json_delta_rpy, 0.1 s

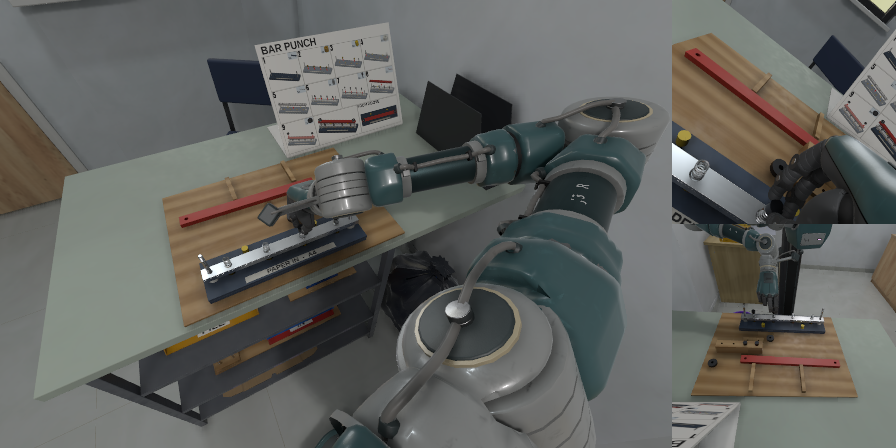R 413 -307 886, 8 3 -100, 94 -34 6, 2, tips 16 39 123, 24 62 126, 6 50 124, -10 43 56, -22 42 51. Base. Camera 103 -63 1348, 43 -48 -76, -75 -67 0

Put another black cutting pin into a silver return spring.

{"arm": {"position": {"x": 0.2, "y": -0.5, "z": -2.2}, "grip": 0.00}}
